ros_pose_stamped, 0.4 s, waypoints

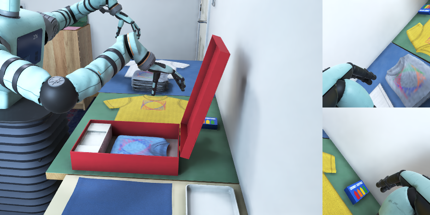R 622 -67 143, 17 6 -98, 96 21 18, 81, tips 13 -10 103, 18 89 104, 3 90 105. L 404 389 227, 0 0 -100, -100 0 0, 81, tips 13 10 103, 18 -89 104, 3 -89 105. Base. Camera 663 -1020 512, -6 91 -41, 100 7 2
right_pose: {position: {x: 0.6217, y: -0.0666, z: 0.1432}, orientation: {x: 0.625, y: 0.775, z: 0.076, w: 0.050}}
right_gripper: {position: 0.0806}
right_thumb: {thumb_x: 0.0127, thumb_y: -0.0104, thumb_z: 0.1033}
right_index: {index_x: 0.0178, index_y: 0.0892, index_z: 0.1042}
right_middle: {middle_x: 0.0034, middle_y: 0.0897, middle_z: 0.1052}
left_pose: {position: {x: 0.4045, y: 0.3892, z: 0.2270}, orientation: {x: 0.707, y: -0.707, z: 0.000, w: 0.001}}
left_gripper: {position: 0.0806}
left_thumb: {thumb_x: 0.0127, thumb_y: 0.0103, thumb_z: 0.1033}
left_index: {index_x: 0.0178, index_y: -0.0890, index_z: 0.1043}
left_middle: {middle_x: 0.0034, middle_y: -0.0895, middle_z: 0.1053}
base: {forward: 0.0000, left: 0.0000, turn_left: 0.000}

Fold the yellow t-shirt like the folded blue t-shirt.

right_pose: {position: {x: 0.6013, y: -0.0891, z: 0.1322}, orientation: {x: 0.705, y: 0.709, z: 0.001, w: 0.002}}
right_thumb: {thumb_x: 0.0126, thumb_y: -0.0102, thumb_z: 0.1033}
right_index: {index_x: 0.0178, index_y: 0.0890, index_z: 0.1043}
right_middle: {middle_x: 0.0034, middle_y: 0.0894, middle_z: 0.1053}
left_pose: {position: {x: 0.4046, y: 0.3894, z: 0.2270}, orientation: {x: 0.707, y: -0.707, z: 0.000, w: 0.002}}
base: {forward: -0.0001, left: 0.0000, turn_left: 0.001}
